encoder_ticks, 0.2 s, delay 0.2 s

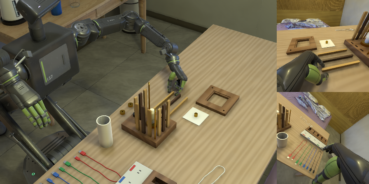R joints 7 115 30 117 -72 78 -142, 367 -325 307, 0 0 -100, 100 0 0, 96, tips 15 -12 123, 21 106 124, 4 106 125, -13 107 122, -28 104 102. L joints 59 77 -69 91 116 -37 7, 510 350 14, 0 -60 -80, -100 0 0, 12, tips 15 -28 124, 15 -65 125, 6 -44 69, -10 -41 61, -22 -40 55. Torso joints 257. Base. Camera 1195 -808 1128, -47 61 -64, 80 59 -3
2126,3358,2392,3377,1234,2940,431,96,15,-12,123,21,106,124,4,106,125,-13,107,122,-28,104,102,2716,2924,1258,3079,3367,1623,2132,12,15,-28,124,15,-65,125,6,-44,69,-10,-41,61,-22,-40,55,257,0,0,2048

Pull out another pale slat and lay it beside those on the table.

2126,3358,2392,3377,1234,2940,431,96,15,-12,123,21,106,124,4,106,125,-13,107,122,-28,104,102,2740,2936,1271,3095,3351,1593,2165,14,15,-26,124,15,-67,125,6,-44,72,-10,-41,65,-21,-39,59,257,0,0,2048
